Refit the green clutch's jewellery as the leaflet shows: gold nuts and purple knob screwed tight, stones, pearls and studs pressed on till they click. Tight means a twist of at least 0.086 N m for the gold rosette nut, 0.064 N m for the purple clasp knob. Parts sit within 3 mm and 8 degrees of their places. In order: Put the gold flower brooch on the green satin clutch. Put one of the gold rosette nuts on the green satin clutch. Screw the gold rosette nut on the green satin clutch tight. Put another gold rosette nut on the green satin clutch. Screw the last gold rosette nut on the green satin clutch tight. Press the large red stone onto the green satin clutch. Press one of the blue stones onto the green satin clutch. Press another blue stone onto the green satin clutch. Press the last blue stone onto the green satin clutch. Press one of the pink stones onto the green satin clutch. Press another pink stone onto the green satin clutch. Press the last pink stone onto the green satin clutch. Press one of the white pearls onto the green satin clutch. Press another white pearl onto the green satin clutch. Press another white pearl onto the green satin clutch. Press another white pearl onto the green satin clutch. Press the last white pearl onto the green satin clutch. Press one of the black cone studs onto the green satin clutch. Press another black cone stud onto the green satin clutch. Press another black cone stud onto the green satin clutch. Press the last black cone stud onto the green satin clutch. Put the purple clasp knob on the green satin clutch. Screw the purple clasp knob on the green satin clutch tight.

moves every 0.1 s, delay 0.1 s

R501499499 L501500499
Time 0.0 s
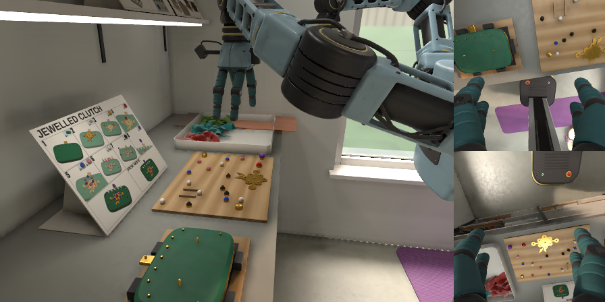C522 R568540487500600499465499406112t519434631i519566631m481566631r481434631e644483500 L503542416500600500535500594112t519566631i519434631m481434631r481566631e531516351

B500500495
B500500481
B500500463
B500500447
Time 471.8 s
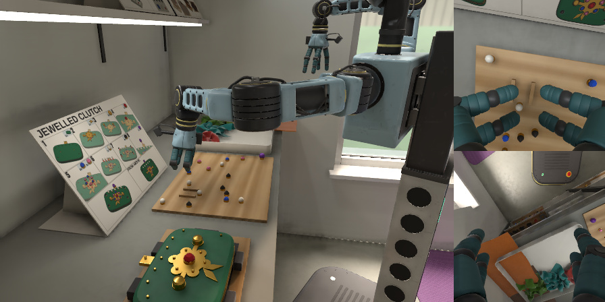C522 R588540577500600500438499422112t519434631i519566631m481566631r481434631e664483566 L465602465486599500505501600022t519519609i519481609m481481609r481519609e512537401

L494516562501509501500
L495520554501508501500
L496523544501506501500
L498523530501504501500
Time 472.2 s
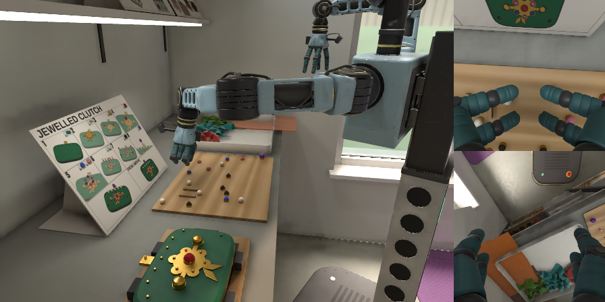C522 R588540578500600500438499422112t519434631i519566631m481566631r481434631e664483566 L462607486486599501515501599022t519519609i519481609m481481609r481519609e505538419

L498521518
L499513508
hold
hold
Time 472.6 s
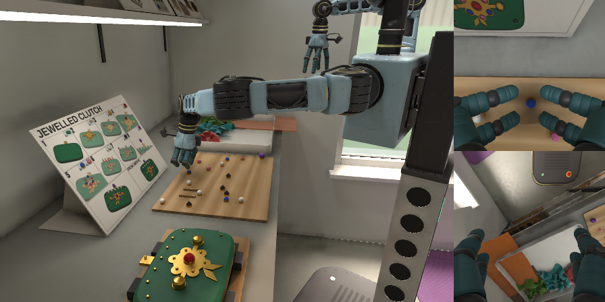C522 R588540578500600499438499422112t519434631i519566631m481566631r481434631e664483566 L461614494486599502518501598022t519519609i519481609m481481609r481519609e503541427

hold
hold
hold
L500500499
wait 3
L501501499
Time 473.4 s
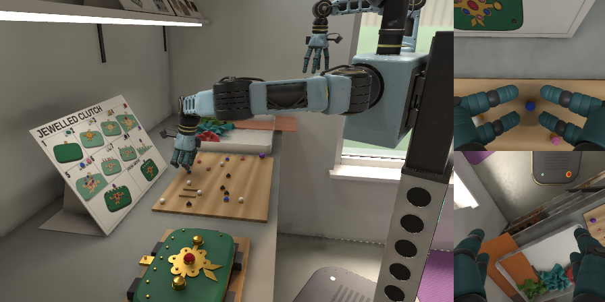C522 R588540578500600499438499422112t519434631i519566631m481566631r481434631e664483566 L461615494486599502518501598022t519519609i519481609m481481609r481519609e503541427

L501503500
L501507500
L501509501
L500510500
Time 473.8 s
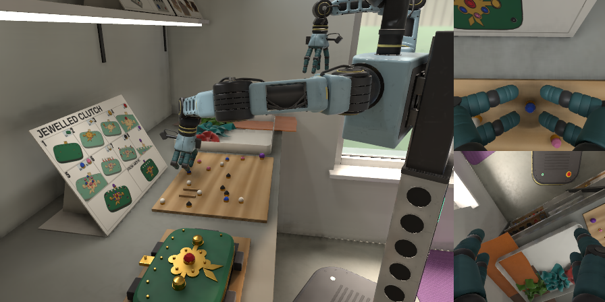C522 R588540578500600499438499422112t519434631i519566631m481566631r481434631e664483566 L461616494486599502518501598022t519519609i519481609m481481609r481519609e503541427

L500508500
hold
hold
hold
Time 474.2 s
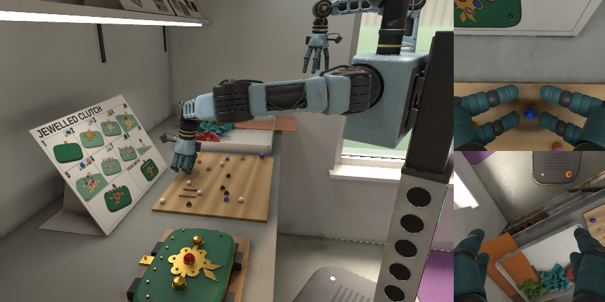C522 R588540578500600499438499422112t519434631i519566631m481566631r481434631e664483566 L461619494486599502518501598022t519519609i519481609m481481609r481519609e503543428

hold
L501499500t500495500i500505500m500505500r500495500
hold
Lt500495500i500505500m500505500r500495500
L501499500t500495500i500505500m500505500r500495500
Lt500495500i500505500m500505500r500495500
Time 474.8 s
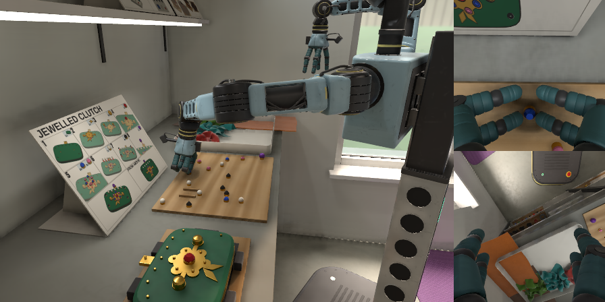C522 R588540578500600499438499422112t519434631i519566631m481566631r481434631e664483566 L461619495486599502518501598013t519514609i519485609m481486609r481515609e503543428

L501499500t500495500i500505500m500505500r500495500
Lt500495500i500505500m500505500r500495500
L501499500t500495500i500505500m500500499r500500499
Lt500496500i500505500m500499499r500501499
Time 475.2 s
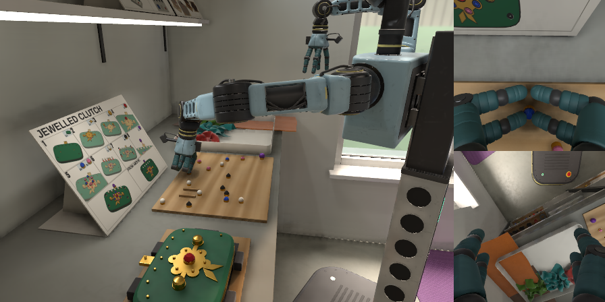C522 R588540578500600499438499422112t519434631i519566631m481566631r481434631e664483566 L461619495486599502518501598001t519508609i519491609m481489610r481510610e503543428

Lt500500499i500501499m500503498r500497498
Lt500499498i500503497m500506497r500494497
hold
hold
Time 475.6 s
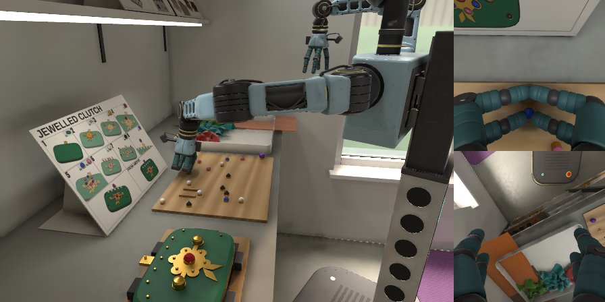C522 R588540578500600499438499422112t519434631i519566631m481566631r481434631e664483566 L461619495486599502518501598000t519506609i519493609m481489609r481510609e503543428

L501498499i500502498
L501495499
L500492499
L500490499
L501492499
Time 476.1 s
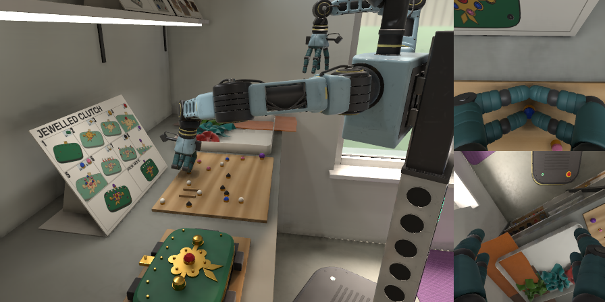C522 R588540578500600499438499422112t519434631i519566631m481566631r481434631e664483566 L461618495486599502518501598000t519506608i519493608m481489610r481510610e503542428

L501495499
hold
hold
hold
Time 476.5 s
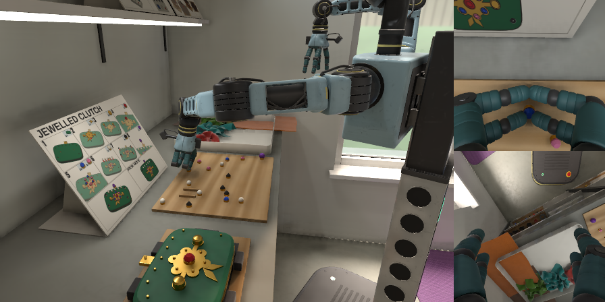C522 R588540578500600499438499422112t519434631i519566631m481566631r481434631e664483566 L461616494486599502518501598000t519506608i519493608m481490610r481510610e503542427

L501495498
L501491495
L501487490
L502486483
L502485476
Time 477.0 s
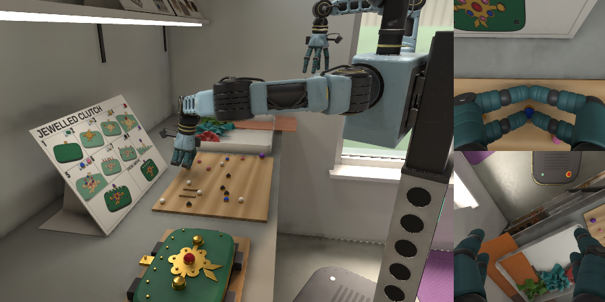C522 R588540578500600499438499422112t519434631i519566631m481566631r481434631e664483566 L461614493485599502518501598000t519506608i519493608m481490610r481510610e503541426

L503485468
L504485461
L505485454
L505486450
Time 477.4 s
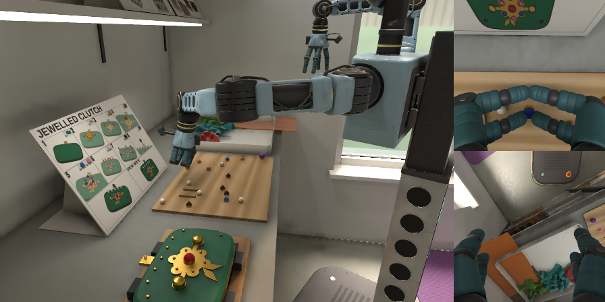C522 R588540578500600499438499422112t519434631i519566631m481566631r481434631e664483566 L462609484485599502518500598000t519506608i519493608m481490610r481510610e505539417

L505487448
L505488447
L504488447
L504489447
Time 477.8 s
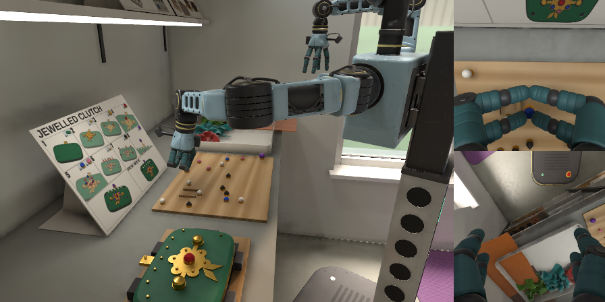C522 R588540577500600499438499422112t519434631i519566631m481566631r481434631e664483566 L463605468485599503518500598000t519506608i519493608m481490610r481510610e511538402

L504490447
L505491447
L506492447
L505492447
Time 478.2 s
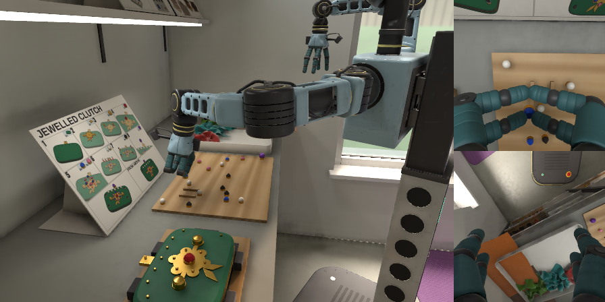C522 R588540577500600499438499422112t519434631i519566631m481566631r481434631e664483566 L464602451485599503518500598000t519506608i519493608m481490610r481510610e520538390

L504492447
L504492447
L505493448
L505493448e529504482
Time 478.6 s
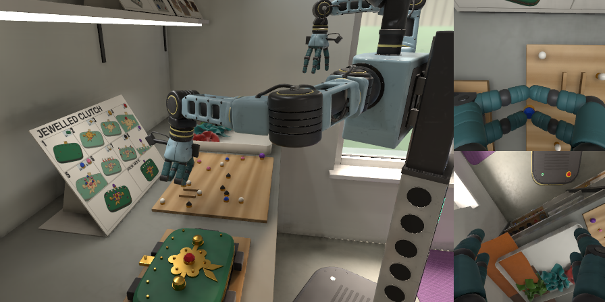C522 R588540577500600499438499422112t519434631i519566631m481566631r481434631e664483566 L465599434485599503518500598000t519506608i519493608m481490610r481510610e530538381

L504493448e527506484
L504494448
L504496447
L504497447
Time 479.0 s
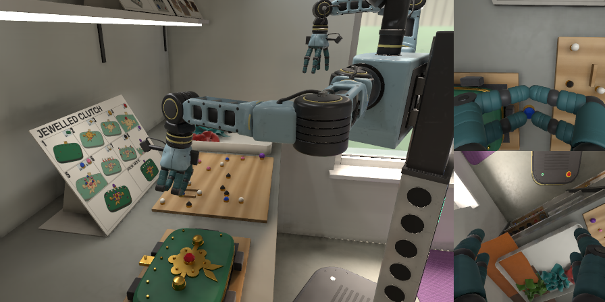C522 R588540577500600499438499422112t519434631i519566631m481566631r481434631e664483566 L466597417485599503518500598000t519506608i519493608m481490610r481510610e539540375

L505498448
L504497448e519504493
L503497448
L503499448
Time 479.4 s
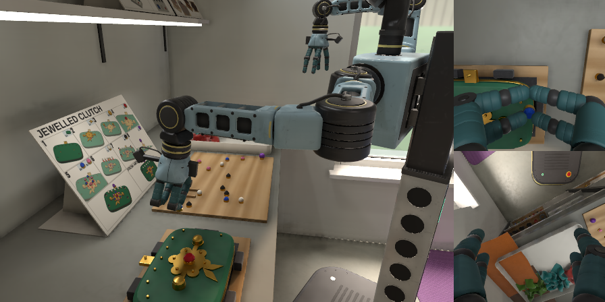C522 R588540577500600499438499422112t519434631i519566631m481566631r481434631e664483566 L467597400486599503518500598000t519506608i519493608m481490610r481510610e547540372

L504503449
L504506452
L503510458
L502514468
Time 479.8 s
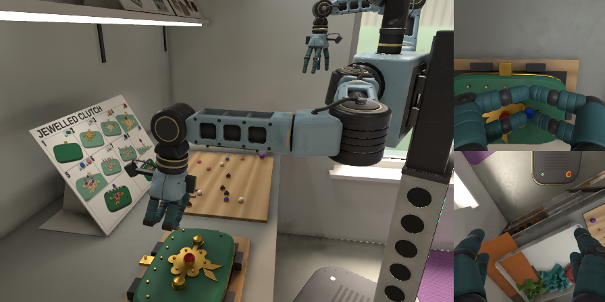C522 R588540577500600499438499422112t519434631i519566631m481566631r481434631e664483566 L468597383486599503518500598000t519506608i519493608m481490610r481510610e551541370

L502518479e501505500
L501517488
L502515494
L501509498
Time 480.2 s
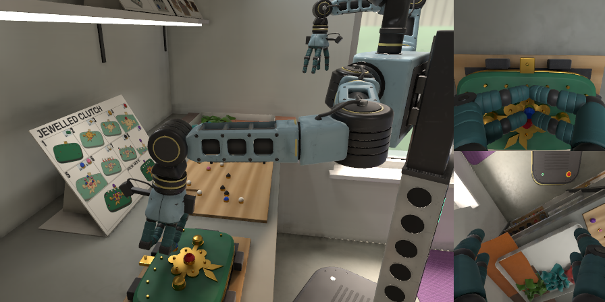C522 R588540577500600499438499422112t519434631i519566631m481566631r481434631e664482566 L468603374486599502518500598000t519506608i519493608m481490610r481510610e552542370

hold
hold
hold
hold
hold
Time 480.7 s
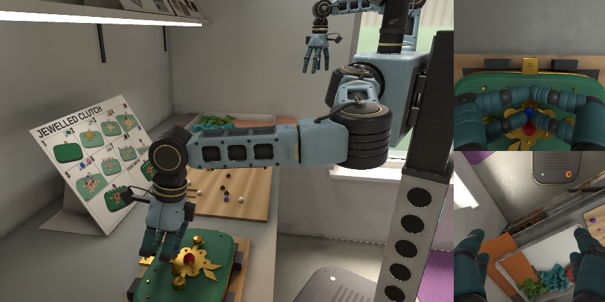C522 R588540577500600499438499422112t519434631i519566631m481566631r481434631e664482566 L468605374486599502518500598000t519506608i519493608m481490610r481510610e552542370

L502499501
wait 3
L501499501
L500500501
L500502501
L500503501
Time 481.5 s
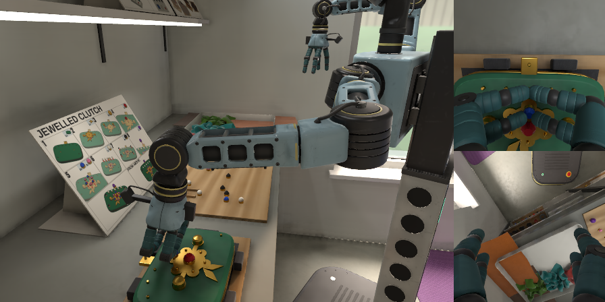C522 R588540577500600499438499422112t519434631i519566631m481566631r481434631e664482566 L468605374486599502518501598000t519506608i519493608m481490610r481510610e552542370

L501503501
L501502501
L502501500
hold
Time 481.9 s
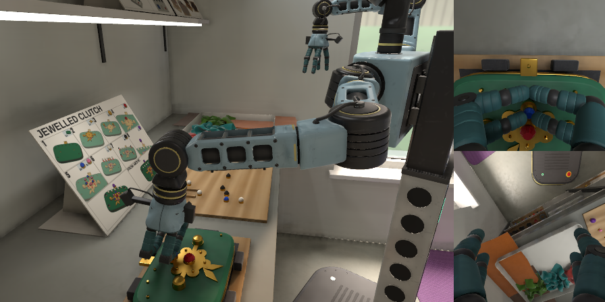C522 R588540577500600499438499422112t519434631i519566631m481566631r481434631e664482566 L468607374486599502518501598000t519506608i519493608m481490610r481510610e552542370

hold
hold
hold
hold
hold
hold
hold
L501500501
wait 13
L501500500
L502501500
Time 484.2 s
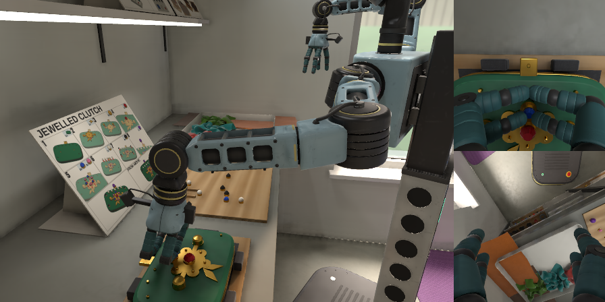C522 R588540577500600499438499422112t519434631i519566631m481566631r481434631e664482566 L468607374486599502518500598000t519506608i519493608m481490610r481510610e552542370

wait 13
L501501501
hold
hold
hold
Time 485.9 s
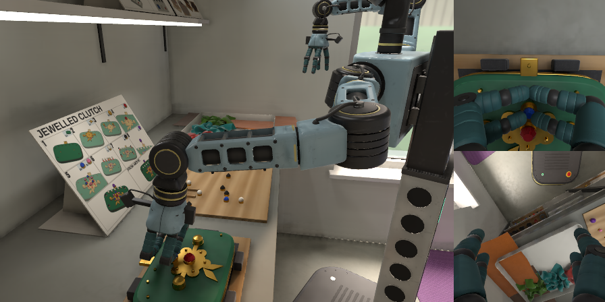C522 R588540577500600499438499422112t519434631i519566631m481566631r481434631e664482566 L468607374486599502518501598000t519506608i519493608m481489610r481510609e552542370

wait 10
L501502500
L501503500t500498499i500503498m500507496r500495497
L501504500
L501505500
hold
Lr500494497
L501502500
L501500500
L501498500
L501496500
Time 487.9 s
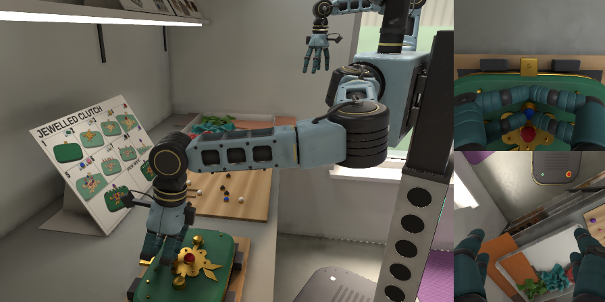C522 R588540578500600499438499422112t519434631i519566631m481566631r481434631e664482566 L468608374486599502518501598000t519506608i519493608m481489609r481510609e551542370

L501495500
L501495501r500494496
L501495501
hold
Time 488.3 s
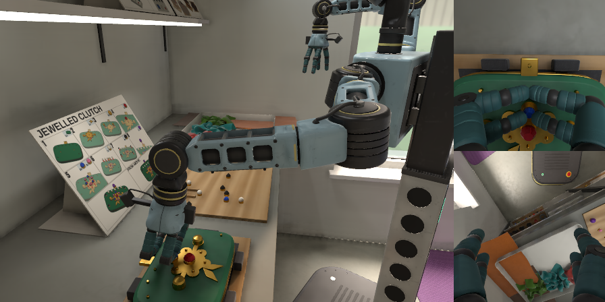C522 R588540577500600499438499422112t519434631i519566631m481566631r481434631e664482566 L468607374486599502518500598000t519506608i519493608m481490610r481510610e552542370

Lm500504498r500497498
Lt500498499i500504498m500503499r500497499
Lm500503499
Lm500503498
Lt500497498
Lr500497498
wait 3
L501495501t500498499i500503498r500498499
L502491502t500504500i500497500m500497500r500503500
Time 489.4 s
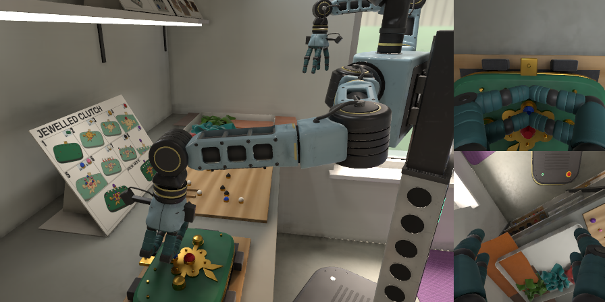C522 R588540577500600499438499422112t519434631i519566631m481566631r481434631e664482566 L468606374486599502518500598000t519505608i519494608m481494608r481506608e552542370

L503486505500498500500t500511501i500490501m500490501r500510501
L505483509500495500500t500512500i500488501m500488501r500512501
L506481515500489500500t500509501r500510501e504501499
L508483521500483500500t500505500
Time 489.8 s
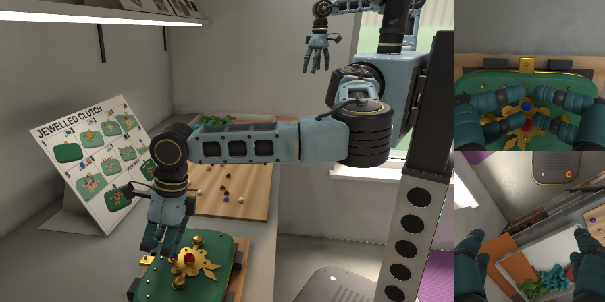C522 R588540577500600499438499422112t519434631i519566631m481566631r481434631e664482566 L469603375485599502516501599012t519514609i519486609m481486609r481513609e553541370

L510485526500478500500t500502500
L512489528500476500500
L513493529500475500500
L514495530500476500500
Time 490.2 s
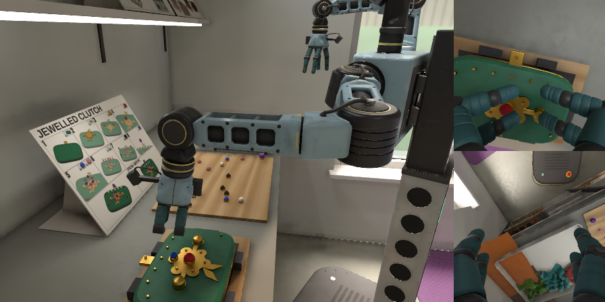C522 R588540577500600499438499422112t519434631i519566631m481566631r481434631e664482566 L471598383485599498495501600022t519519609i519481610m481481609r481519609e554541370

L514498531501476500500e500501500
L514500532501476500500e499502500
L515500532501475500500e496502501
L515500531500475499500e495500501
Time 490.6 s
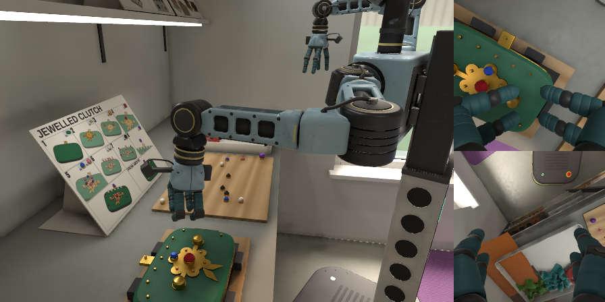C522 R588540577500600499438499422112t519434631i519566631m481566631r481434631e664483566 L475597393486599495468501595022t519519609i519481610m481481609r481519609e555541369

L515501531500475499500e492500502
L515502531500475499500
L515504531500476500500
L516503531501476500500
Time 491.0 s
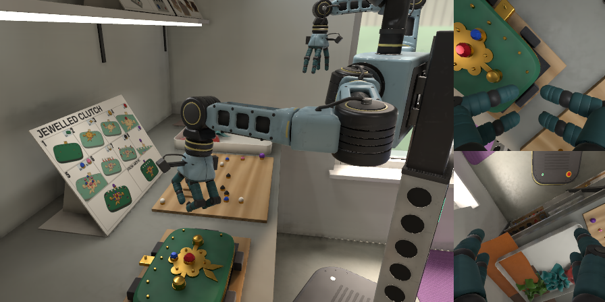C522 R588540577500600499438499422112t519434631i519566631m481566631r481434631e664483566 L480598403488599491443501582022t519519609i519481610m481481609r481519609e553541370

L516504531501476500500
L516504531501475500500
L516505532500475500500
L516506533500475500500
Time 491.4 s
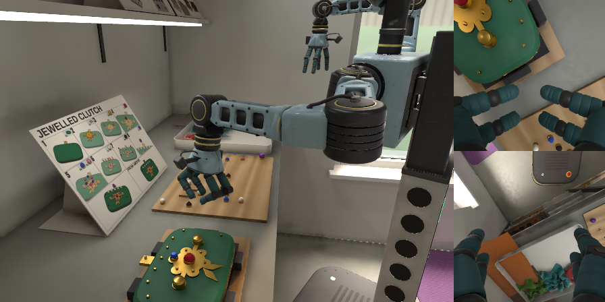C522 R588540577500600499438499422112t519434631i519566631m481566631r481434631e664483566 L485599413491599488423500563022t519519609i519481610m481481609r481519609e549540371

L516506534500475500500e480502508
L516506533501475500500
L516507532501476500500
L517508532501476499500
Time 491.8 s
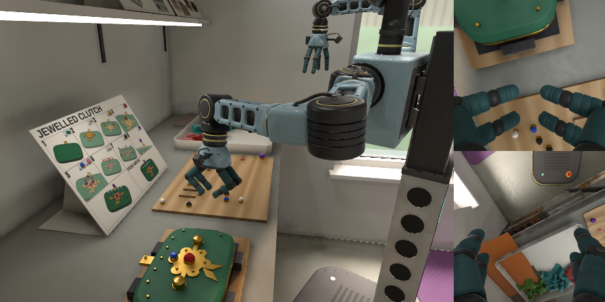C522 R588540578500600499438499422112t519434631i519566631m481566631r481434631e664483566 L490601423494599486408500539022t519519609i519481610m481481609r481519609e543540373

L517511532500476499500
L516513531500475500500
L515516530500475500500
L514518528501476500500
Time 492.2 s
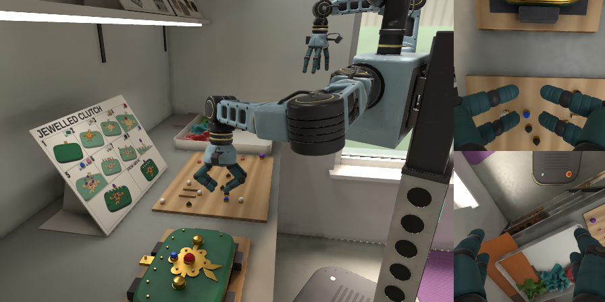C522 R588540577500600499438499422112t519434631i519566631m481566631r481434631e664483566 L495605434499599485401501513022t519519609i519481610m481481609r481519609e535540377

L512520522501479500500
L510521516501483500500
L506518509501489500500
L503514505
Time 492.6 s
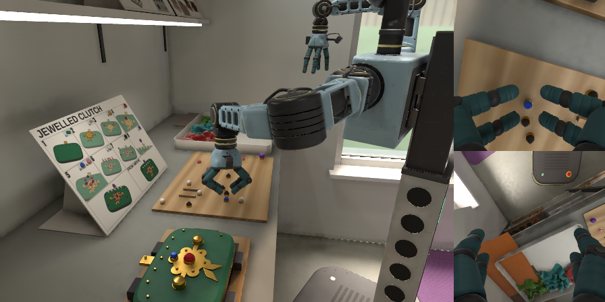C522 R588540578500600499438499422112t519434631i519566631m481566631r481434631e664483566 L499611442502599485401500488022t519519609i519481610m481481609r481519609e529540382

L501509502
hold
L501501500
hold
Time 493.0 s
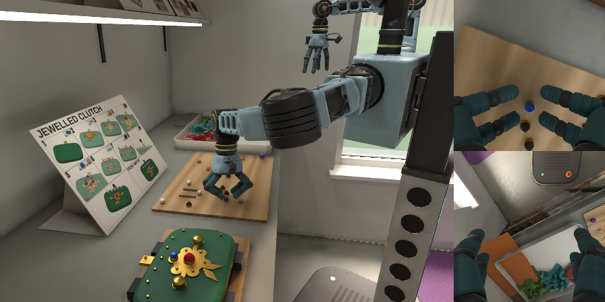C522 R588540578500600499438499422112t519434631i519566631m481566631r481434631e664483566 L499615443503599486401501483022t519519609i519481610m481481609r481519609e527540383

hold
L501501500
L501503500
L501507501
L501509501
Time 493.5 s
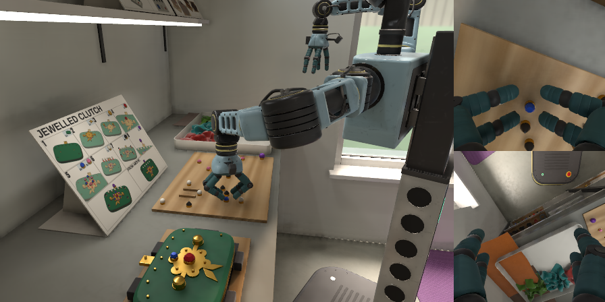C522 R588540578500600499438499422112t519434631i519566631m481566631r481434631e664483566 L499615443503599486401501483022t519519609i519481610m481481609r481519609e527540383

L501508500
L501506500
hold
L501502500
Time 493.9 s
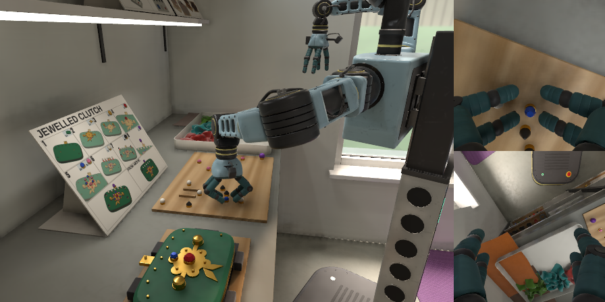C522 R588540578500600499438499422112t519434631i519566631m481566631r481434631e664483566 L499618443503599486401501483022t519519609i519481610m481481609r481519609e526540384

hold
hold
hold
hold
hold
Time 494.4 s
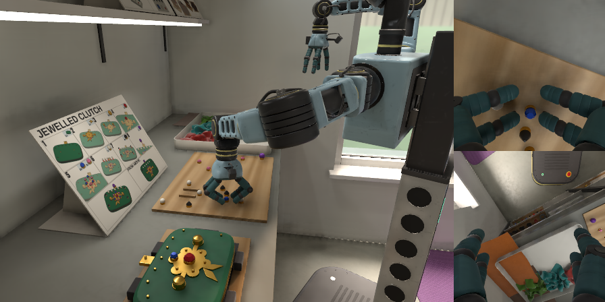C522 R588540578500600499438499422112t519434631i519566631m481566631r481434631e664483566 L499619443503599486401501483022t519519609i519481610m481481609r481519609e526540384

L500499499
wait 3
L501500500t500495500i500505500m500505500r500495500
L500500500
Lt500495500i500505500m500505500r500495500
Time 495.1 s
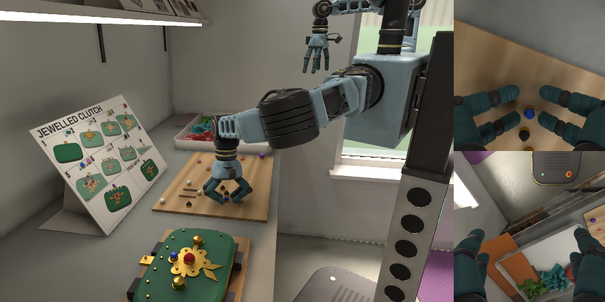C522 R588540578500600499438499422112t519434631i519566631m481566631r481434631e664483566 L499619443503599486401501483017t519517609i519483610m481483609r481517609e526540384

Lt500495500i500505500m500505500r500495500
Lt500495500i500505500m500505500r500495500
Lt500495500i500505500m500505500r500495500
Lt500495500i500505500m500505500r500495500
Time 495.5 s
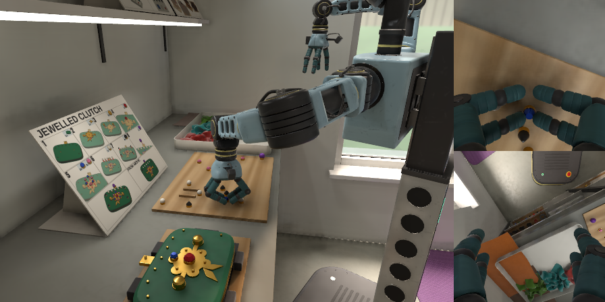C522 R588540578500600499438499422112t519434631i519566631m481566631r481434631e664483566 L499619443503599486401501483005t519510609i519489610m481489609r481511609e526540384

Lt500495500i500505500m500500499r500500499
Lt500500499i500501499m500502499r500499499
Lt500500499i500502498m500504497r500496497
Lt500499498i500503497m500505497r500495497
hold
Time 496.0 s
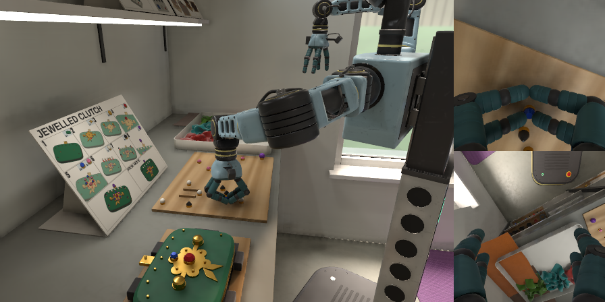C522 R588540578500600499438499422112t519434631i519566631m481566631r481434631e664483566 L499619443503599486401501483000t519507608i519493608m481490609r481511609e526540384

Lt500499499i500502498
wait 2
L501498500
L501496500
L501492500
L501490499
L501492499
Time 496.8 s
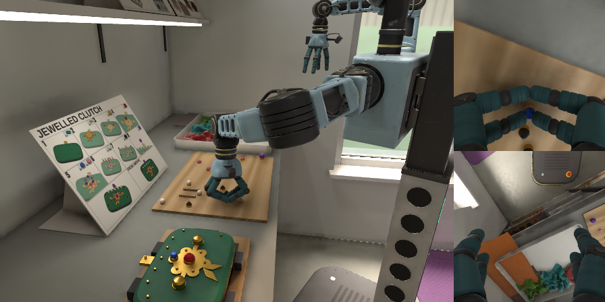C522 R588540578500600499438499422112t519434631i519566631m481566631r481434631e664483566 L499618443503599486401501483000t519507608i519494608m481490610r481511609e526540384

L501495500
hold
hold
hold
L501496499
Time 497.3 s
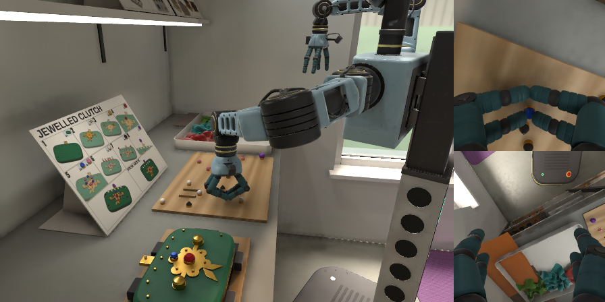C522 R588540578500600499438499422112t519434631i519566631m481566631r481434631e664483566 L499616443503599486401501483000t519507608i519494608m481490610r481511609e527540383

L500491497
L499487492
L497484486
L496483477500499500500
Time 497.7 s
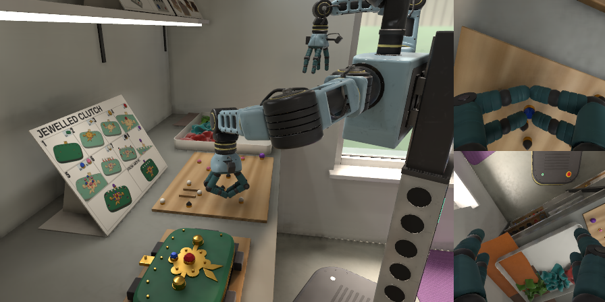C522 R588540578500600499438499422112t519434631i519566631m481566631r481434631e664483566 L498613442503599486401501483000t519507608i519494608m481490610r481511609e528540383

L495482470499498500500
L494482463499497500500e529504482
L493482457499497500500
L492484453500497500500
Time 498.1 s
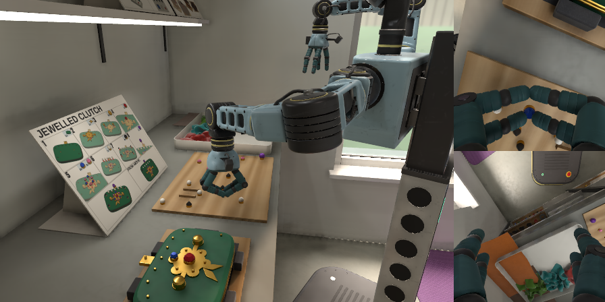C522 R588540578500600499438499422112t519434631i519566631m481566631r481434631e664483566 L496608432503599486402501481000t519507608i519494608m481490610r481511609e535539378

L492485451500497500500
L491486449499497500500
L491487449499497500500e527503490
L492488448499497500500e527504491
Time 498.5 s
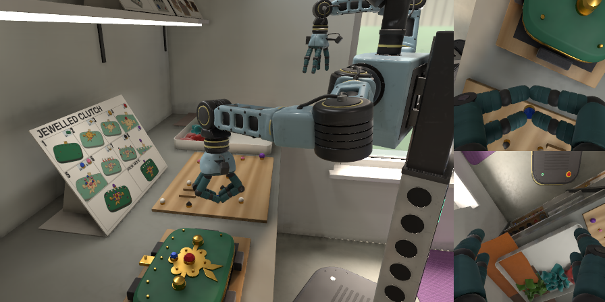C522 R588540577500600499438499422112t519434631i519566631m481566631r481434631e664483566 L493603416504599487402501478000t519507608i519494608m481490609r481511609e546541372

L493489448499497500500e524504493
L492490447499497500500e521502494
L491491447499497500500e516501496
L491491448499496501500
